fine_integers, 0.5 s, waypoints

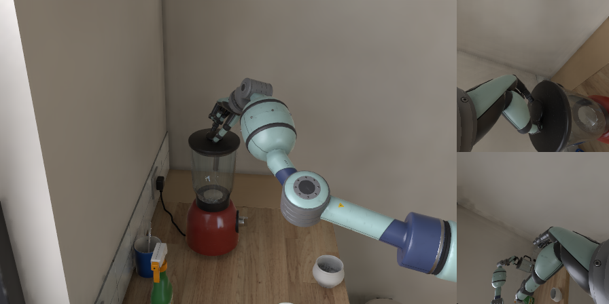R 422 -80 1397, -30 95 8, 95 31 -9, 96, tips 15 -12 123, 21 106 124, 4 106 125, -13 107 122. L 521 775 1295, -5 50 -86, -98 -20 -6, 30, tips 14 -15 124, 15 -76 125, 6 -45 63, -10 -43 56. Camera -649 676 1876, 88 5 -48, 7 -100 3
42214,-8005,139664,-9743,-12194,-9419,9600,1498,-1194,12310,2110,10563,12425,396,10617,12531,-1253,10667,12163,52149,77489,129457,-21186,17026,5195,3011,1359,-1536,12420,1482,-7555,12528,634,-4537,6261,-990,-4293,5561

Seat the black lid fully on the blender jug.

42158,-8059,139683,-9732,-12205,-9433,9600,1493,-1192,12310,2112,10562,12425,393,10616,12531,-1256,10666,12164,52115,77488,129059,-21182,17030,5194,1534,1636,-3579,12101,1720,-5486,12112,636,-4540,6254,-988,-4297,5555
